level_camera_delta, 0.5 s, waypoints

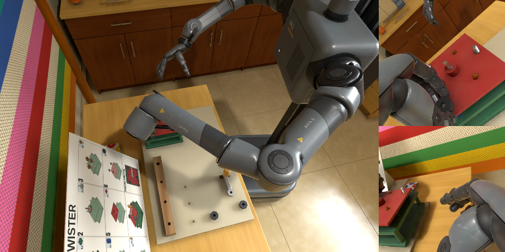R -50 712 728, 12 60 -79, -99 3 -13, 96, tips 17 -13 122, 29 106 123, 6 107 125, -18 107 121. L -123 710 448, -1 100 0, 17 0 -99, 19, tips 18 -28 124, 25 -65 124, 6 -62 124, -14 -43 56. Base. Camera 827, 2 84 55, 100 -2 0

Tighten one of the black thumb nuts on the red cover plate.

R500500500500500500500t500500500 L500500500499593499485t499488496i500505499m500507497r500500500 B500500500
